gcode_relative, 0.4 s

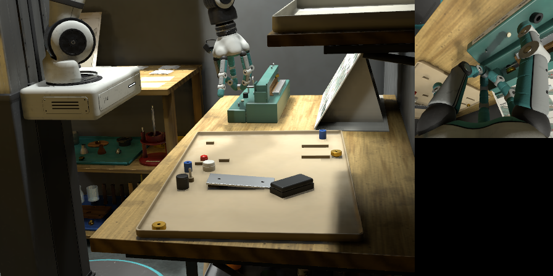R 450 240 107, 18 0 -98, 98 1 18, 9, tips 0 -9 145, 89 -29 145, 8 12 146, -8 12 146, -100 -33 140. Base. Camera 762 -1355 438, -24 93 -29, 97 23 -6

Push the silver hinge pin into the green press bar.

G91 G1 X2.4 Y-0.2 Z0.1 A0.0 B0.0 C0.0 S0.0
